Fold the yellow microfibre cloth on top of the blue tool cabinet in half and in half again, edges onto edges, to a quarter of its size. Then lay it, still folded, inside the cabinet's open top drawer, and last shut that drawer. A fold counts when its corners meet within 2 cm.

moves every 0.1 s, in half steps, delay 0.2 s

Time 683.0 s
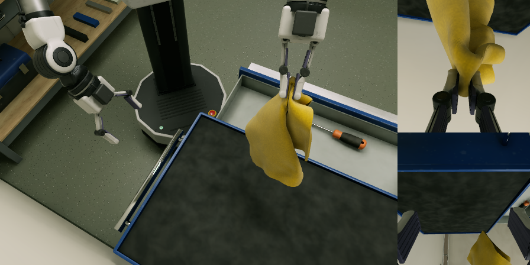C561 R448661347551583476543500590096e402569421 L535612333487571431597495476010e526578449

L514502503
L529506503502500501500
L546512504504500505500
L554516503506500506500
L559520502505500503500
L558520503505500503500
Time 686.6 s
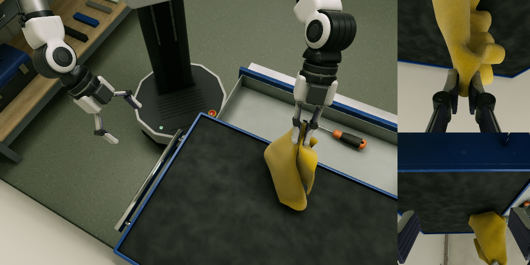C561 R448661347551583476543500590096e402569421 L546649328487582445597500477010e536601436

L445542496
L446542497
L445544496
L445544496
L443544495
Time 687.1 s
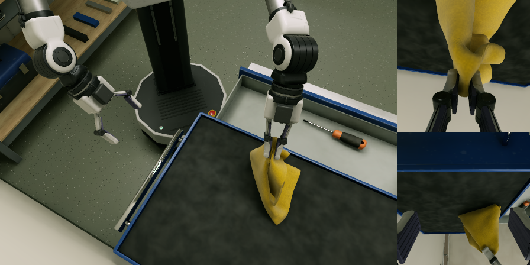C561 R448661347551583476543500590096e402569421 L532660325487583445597500477010e528604433

L446542494
L446542494
L445542496497502501500
L445540496
L444542498496500502500
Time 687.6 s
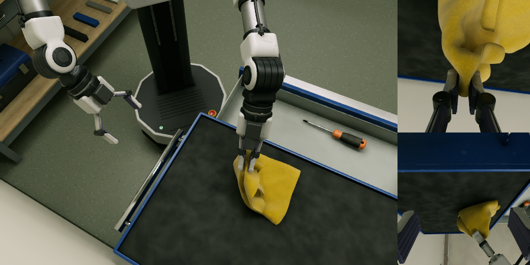C561 R448661347551583476543500590096e402569421 L518671323487583445597500477010e520610431

L445542496496500502500
L444540498495500501500
L445538496494502503500
L442536497493502508500
L443534495491504511500
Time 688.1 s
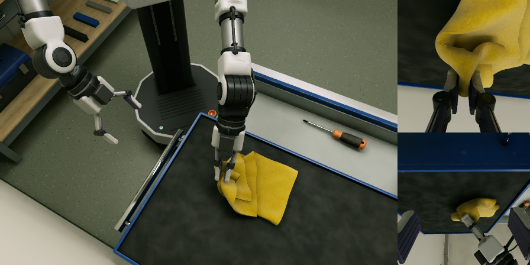C561 R448661346551583476543500590096e402569421 L504682320486581443597500477010e512617429

L454524499492504509500
L469514501493502508500
L486506504
hold
hold
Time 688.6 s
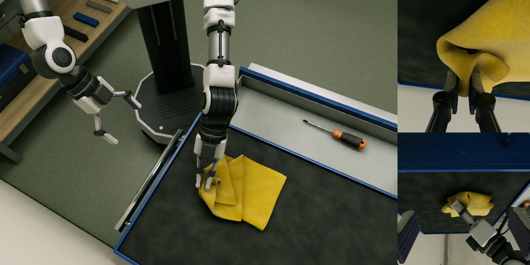C561 R448661346551583476543500590096e402569421 L493689318480577439597505475010e508623428

hold
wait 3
L502498508
hold
hold
hold
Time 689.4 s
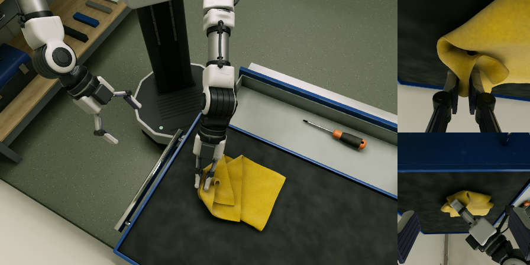C561 R448661347551583476543500590096e402569421 L493689319480577439597505475010e507623428

L500498507500500500510
L499498506500500500516
L497496505
L496496507499500502512
L495492509
L495486509500500500509
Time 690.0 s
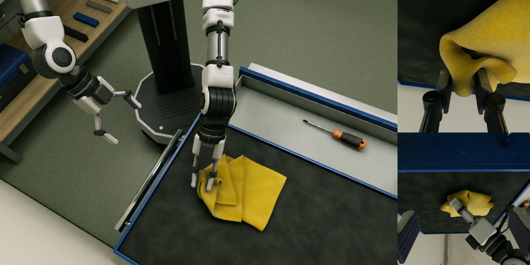C561 R448661347551583476543500590096e402569421 L492689319480577439597505475026e507623428

L493480508
L495474509500502500500
L500460507501504503500
L509444505501506505500
L516434504501506505500
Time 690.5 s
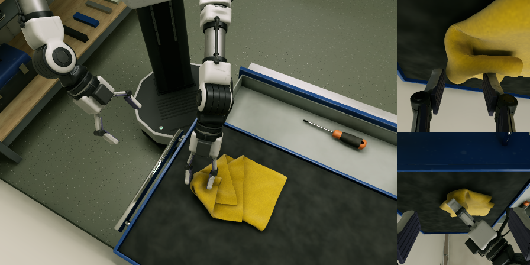C561 R448661347551583476543500590096e402569421 L490686319480577439597505475044e506620428

L525434509502506504500
L541444521504504500500
L561456535505500496500
L574472547506498494500
L582480554507496492500
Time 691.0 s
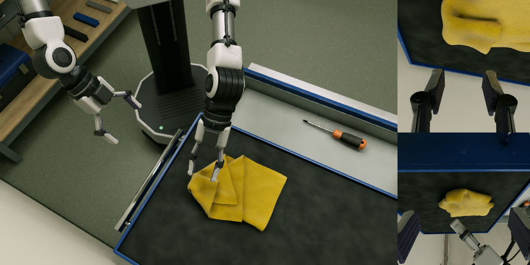C561 R448661346551583476543500590096e402569421 L495672320475577441595508471044e509612430

L585486558509496492500
L583488557509496492500
L584488555509496492500
L584488555508496491500
L581488556509500492500
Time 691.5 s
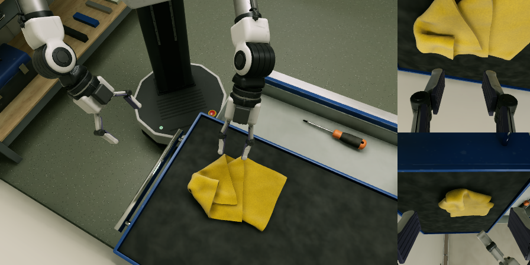C561 R448661347551583476543500590096e402569421 L514667332482581445596504474044e516595436

L579488559508504493500
L580488562510508494500
L574488561510510494500
L559490550509508496500
L540494535508506498500
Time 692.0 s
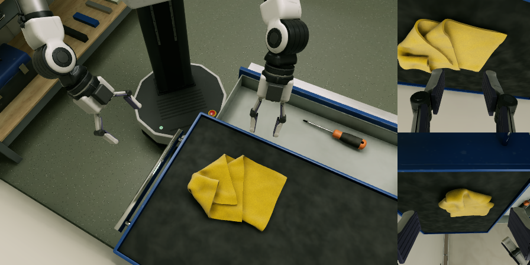C561 R448661347551583476543500590096e402569421 L534664345486586450596500473044e526585443

L520496518
L507498508
hold
hold
hold
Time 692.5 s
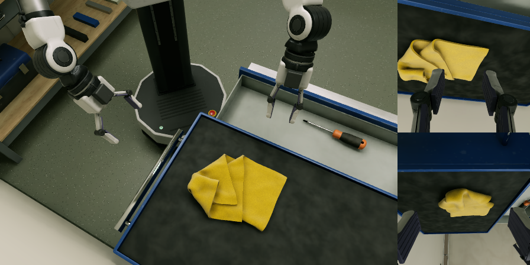C561 R448661347551583476543500590096e402569421 L543663352485588456595501468044e533582447

hold
hold
L500500500
hold
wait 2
L495510488495502501500
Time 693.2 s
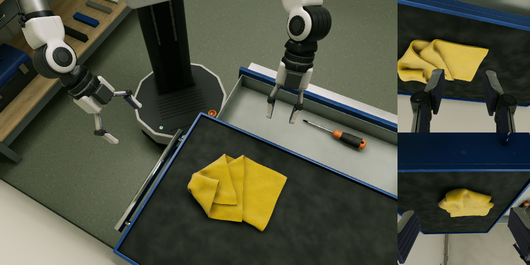C561 R448661347551583476543500590096e402569421 L543663352485588456595500469044e533582446

L494524471492504502503
L492542454489506503500
L491552444488506505503
L488558440485508505500
L488556440485508505500
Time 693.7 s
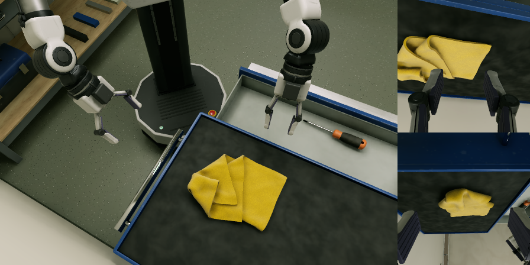C561 R448661347551583476543500590096e402569421 L541669345482586452594500466048e533587443

L488552445484506504500
L488550449486506504500
L490544462489504503500
L493538473
L493534480
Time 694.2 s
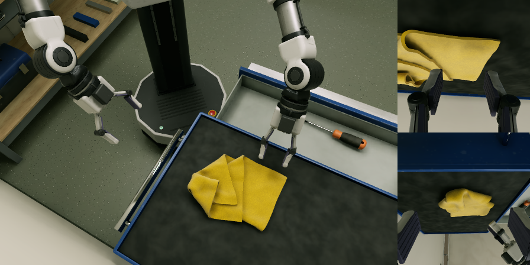C561 R448661347551583476543500590096e402569421 L538682331476580445592500460048e535607433

L493532484
L493526489
L494516494
L498508499
hold
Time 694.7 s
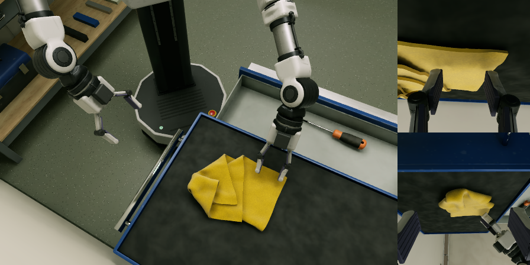C561 R448661347551583476543500590096e402569421 L537691325475579444592500460048e535621430

hold
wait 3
L499496506
hold
hold
L499498506
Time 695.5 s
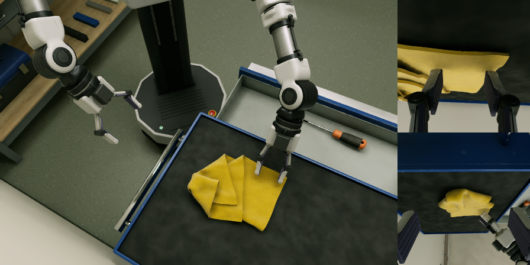C561 R448661347551583476543500590096e402569421 L537691325475579443592500460048e535622429

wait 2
L500500504
L500504504
L499510506
L500510507
L500510507
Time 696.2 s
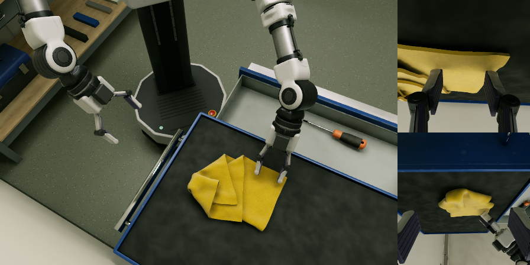C561 R448661347551583476543500590096e402569421 L536692325475579443592500460048e535623429

L500510504
L500512504
L499510506
hold
L500498504
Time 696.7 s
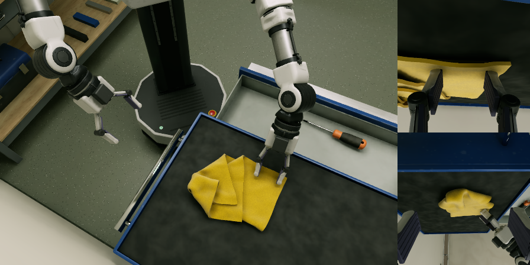C561 R448661347551583476543500590096e402569421 L536695325475579443592500460048e535625429

L500498504
hold
hold
hold
hold
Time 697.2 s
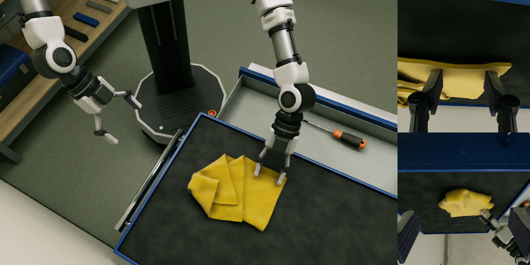C561 R448661347551583476543500590096e402569421 L536695325475579443592500460048e535625429

L503500511500496500500
L505500519501494498500
L507498525503490499500
L509498528503490499500
L511500529503488499500
L513500530503488499500
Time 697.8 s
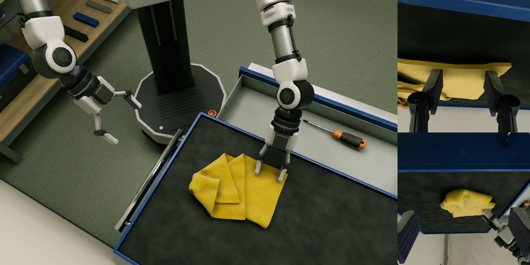C561 R448661347551583476543500590096e402569421 L537695328478579443593500464048e534620430

L511500529503486499500
L511500529503488499500
L508500526503490499500
L505500519503494499500
L503500511503496499500
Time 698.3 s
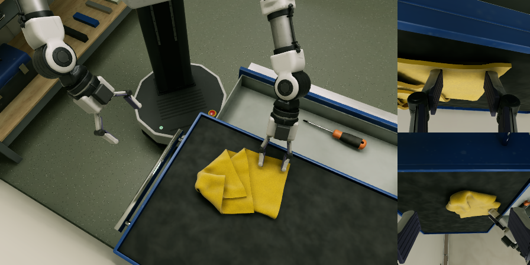C561 R448661347551583476543500590096e402569421 L540695334485580442597500474048e534611432

L500500507
hold
hold
hold
L500490504
L499480502500500500497
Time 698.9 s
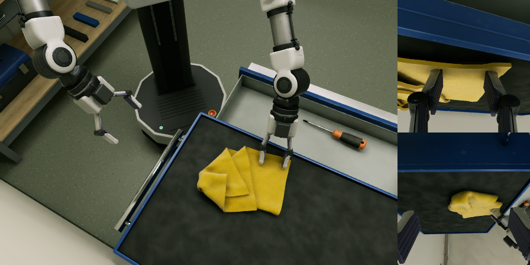C561 R448661347551583476543500590096e402569421 L541695335486581443597500477048e533609433

L499472495498502499500
L496472486497502501500
L492480477497504501500
L490490469495506501500
L490498465495506501500
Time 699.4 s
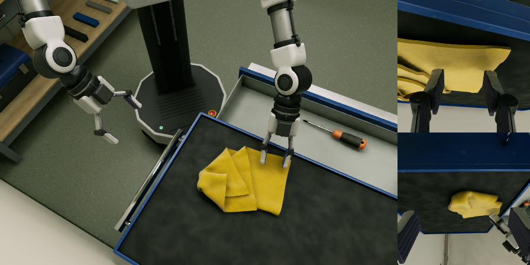C561 R448661347551583476543500590096e402569421 L540690333486580442597500476045e533607433

L492500466495506501500
L494498474495504501500
L496496484
L497496494
hold
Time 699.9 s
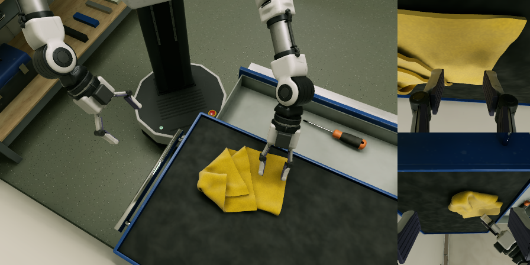C561 R448661346551583476543500590096e402569421 L538690325482578441596500472045e533617430

hold
hold
L501502505
L501506505
L500510504
L500510504
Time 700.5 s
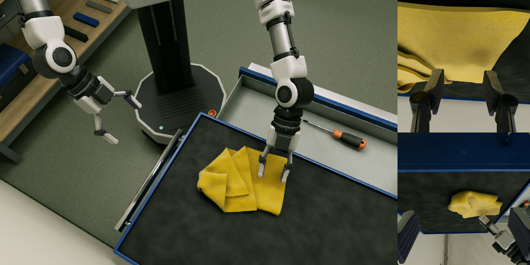C561 R448661347551583476543500590096e402569421 L538690324482578440596500472045e533619430

L500510504
L501510505
L500510504
L500510504
L499510506498502499500
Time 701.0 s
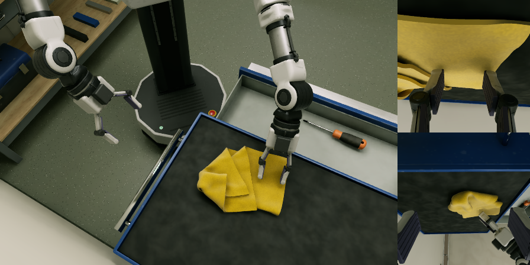C561 R448661347551583476543500590096e402569421 L538693323482578440596500472045e533622429

L499510506
L499512506
L500514504
L500498504
hold
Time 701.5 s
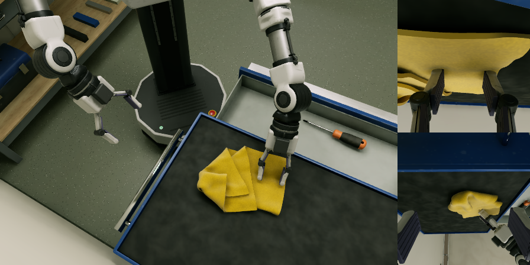C561 R448661347551583476543500590096e402569421 L538695323482577439596499471045e534623429

hold
hold
hold
hold
L500500504500500500490
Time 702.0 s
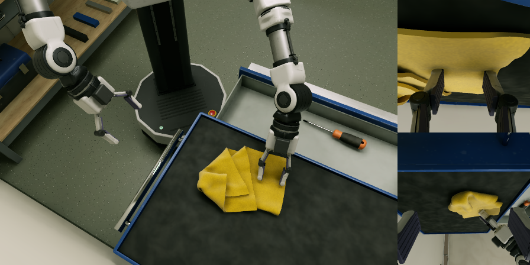C561 R448661346551583476543500590096e402569421 L538695323482578440596500471045e534623429

hold
hold
L500500507500500500497
hold
hold
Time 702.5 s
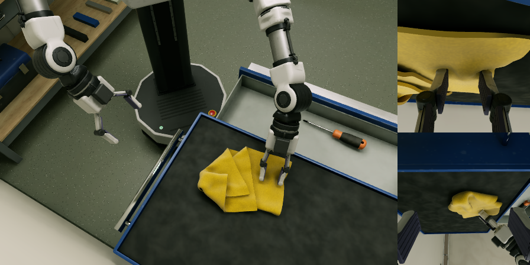C561 R448661347551583476543500590096e402569421 L538695323482578439596499471036e534623429

L500502504500500500490
L500502504500500500490
L500502504500500500495
hold
L500502504502500501490
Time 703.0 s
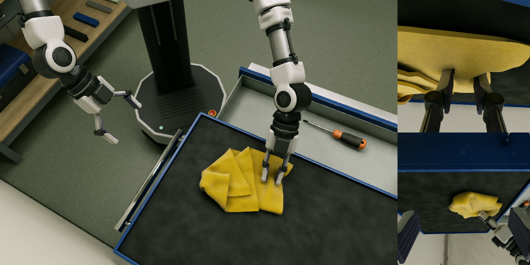C561 R448661347551583476543500590096e402569421 L538695323482577439596499471024e534623429

L500502504502500501490
L500502504500500500493
L500502507500500500493
L499502506500500500495
L499502506500500500495
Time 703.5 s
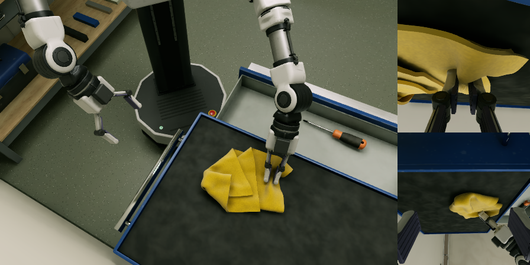C561 R448661347551583476543500590096e402569421 L538695323482578440596500471010e534624429

L500502504500500500495
hold
hold
L495486509499504502500
L491468511498508503500
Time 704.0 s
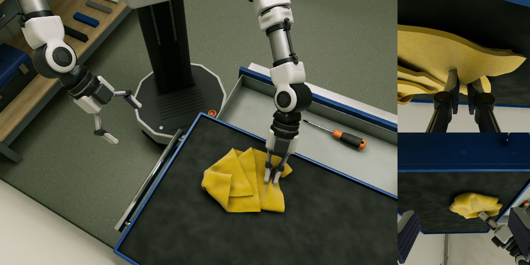C561 R448661347551583476543500590096e402569421 L538695323482578440596500471009e534623429

L488446514495512504500
L483432518494514506500
L478424518
L477424517498506503500
L476428514
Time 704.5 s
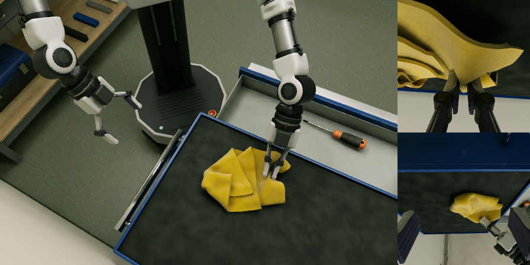C561 R448661346551583476543500590096e402569421 L536686325476575439594501465008e534615431

L476430514
L474428513
L475428516
L475428516
L475428516
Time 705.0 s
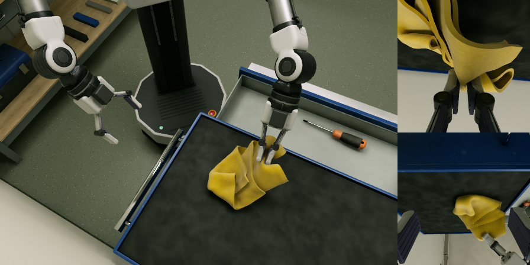C561 R448661346551583476543500590096e402569421 L530668327474574439593502463008e530601435

L476430514
L476428514
L476430514
L475428516
L477430517
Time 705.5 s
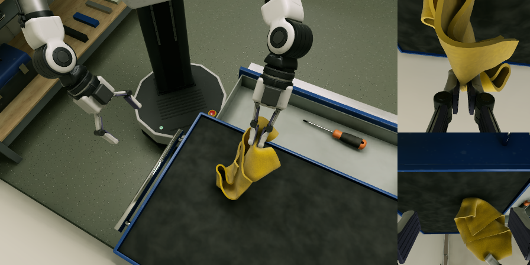C561 R448661347551583476543500590096e402569421 L524651330474575439593502463008e525590440

L477428517
L477428517
L477428517
L477430517
L477430517
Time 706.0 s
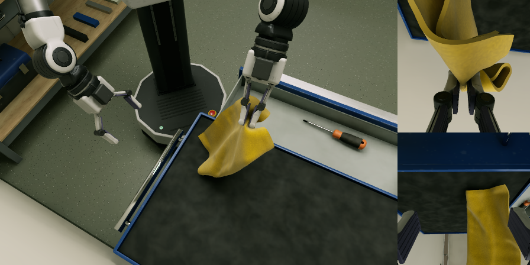C561 R448661347551583476543500590096e402569421 L518634333474575439593502463008e520582445

L476432518
L475434520
L477448517
L483464513
L492482509
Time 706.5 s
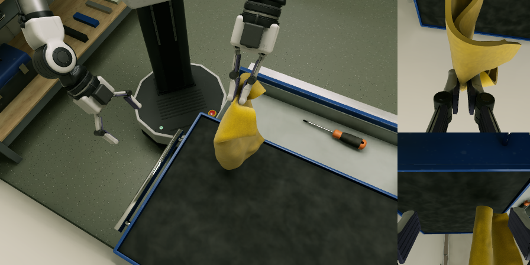C561 R448661347551583476543500590096e402569421 L512617337474575439593502463008e516576449

L500492504
hold
hold
hold
hold
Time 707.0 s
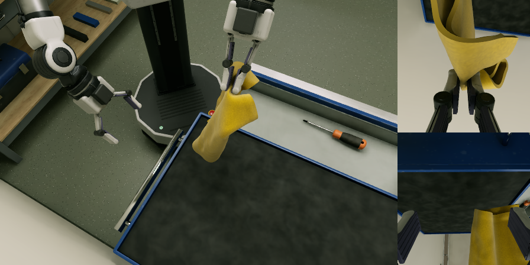C561 R448661346551583476543500590096e402569421 L509612338474575439593502463008e514575450

hold
hold
hold
hold
hold
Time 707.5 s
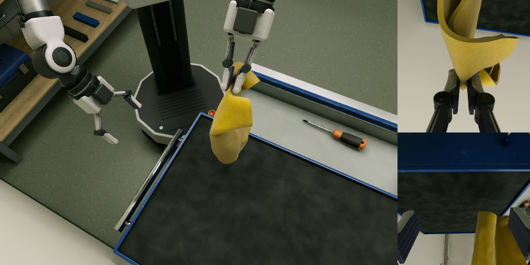C561 R448661347551583476543500590096e402569421 L509612338474575439593502463008e514575450

hold
hold
hold
hold
hold
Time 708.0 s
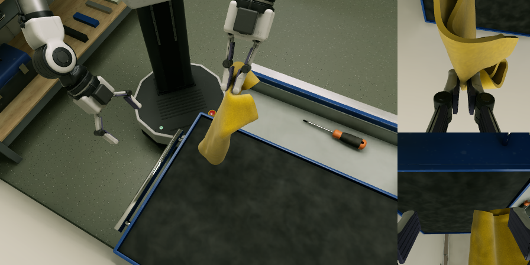C561 R448661347551583476543500590096e402569421 L509612338474575439593502463008e514575450

hold
hold
hold
hold
hold
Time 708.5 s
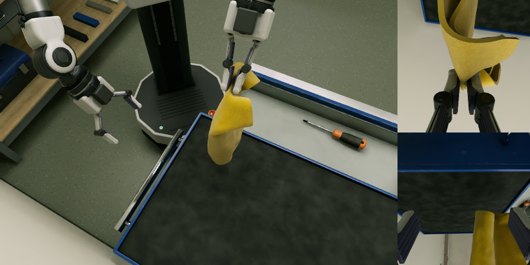C561 R448661347551583476543500590096e402569421 L509612338474575439593502463008e514575450

hold
hold
hold
hold
hold
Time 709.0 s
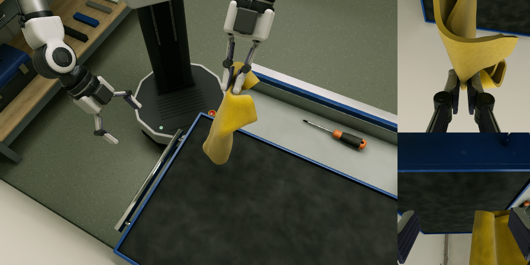C561 R448661347551583476543500590096e402569421 L509612338474575439593502463008e514575450

hold
hold
hold
hold
hold
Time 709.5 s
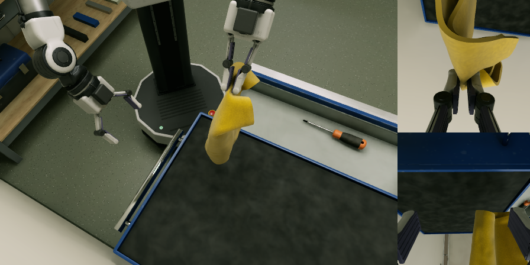C561 R448661347551583476543500590096e402569421 L509612338474575439593502463008e514575450

hold
hold
hold
hold
hold
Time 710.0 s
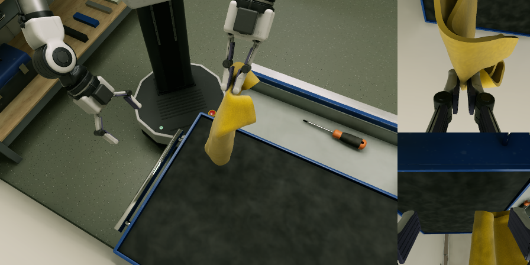C561 R448661347551583476543500590096e402569421 L509612338474575439593502463008e514575450

hold
hold
hold
hold
hold
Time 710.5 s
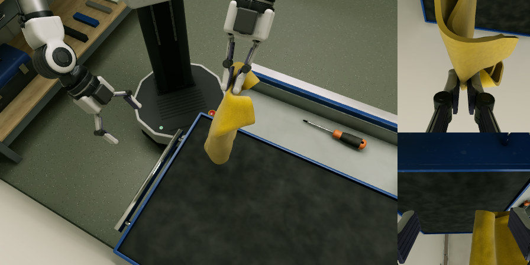C561 R448661347551583476543500590096e402569421 L509612338474575439593502463008e514575450

L488500509502504504500
L476504514506508510500
L463508520508514514500
L458510522511516518500
L452512523512518519500
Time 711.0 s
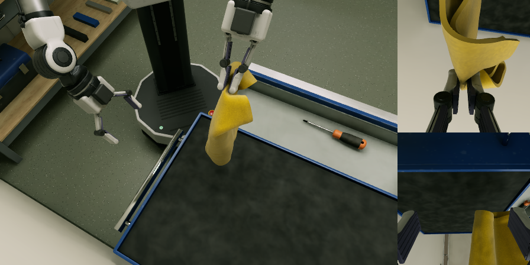C561 R448661347551583476543500590096e402569421 L507613339470575441592505461008e514575450

L452514523514518520500
L455520523514514520500
L460524521515510518500
L468522519512508511500
L478516515509506508500
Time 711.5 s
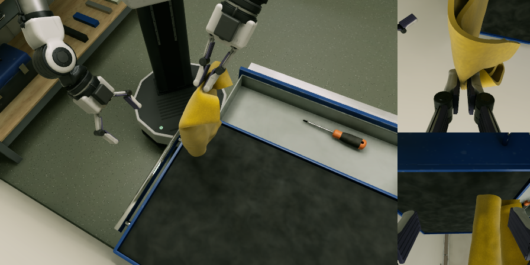C561 R448661346551583476543500590096e402569421 L496616343452575453584523451008e514578448

hold
hold
hold
hold
hold
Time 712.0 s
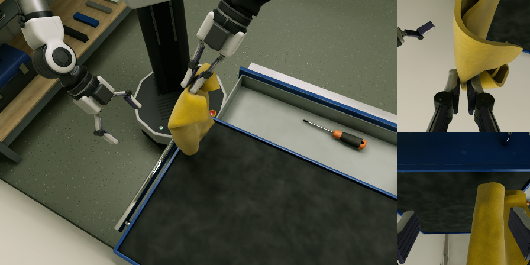C561 R448661347551583476543500590096e402569421 L491620345446574460581531450008e513580446

hold
hold
L502500504
hold
hold
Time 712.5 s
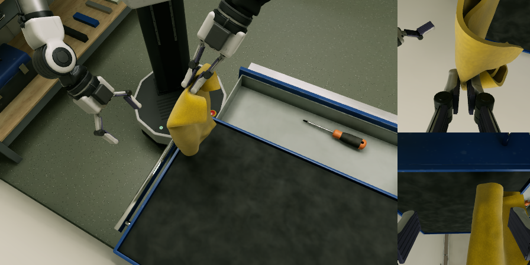C561 R448661347551583476543500590096e402569421 L491620345446574460581531450008e513580446

hold
hold
hold
L504500505
L513508501497498498500
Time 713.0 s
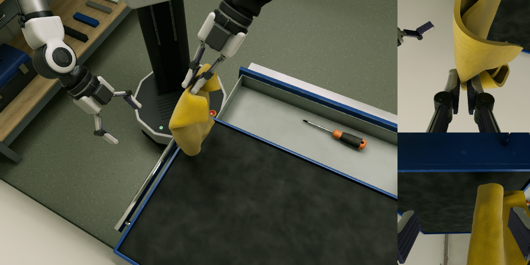C561 R448661347551583476543500590096e402569421 L491620345446574460581531450008e513580446

L524520495492496493500
L535530490486492488500
L544536488484490484500
L549538487481490480500
L550540485483488477500
